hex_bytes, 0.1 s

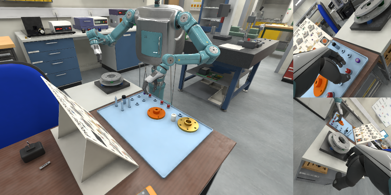R -354 400 1126, 1 100 0, 39 0 -92, 30, tips 16 16 107, 16 78 108, 6 44 74. L 38 466 814, 0 100 -1, 88 0 47, 33, tips 15 -23 124, 23 -70 125, 6 -71 125. Base. Camera 514, 2 53 85, 100 -3 0

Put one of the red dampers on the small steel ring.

800800800800800800B068008008008008008008008008007F8802835800800800A82800800800800800800800800800800800800
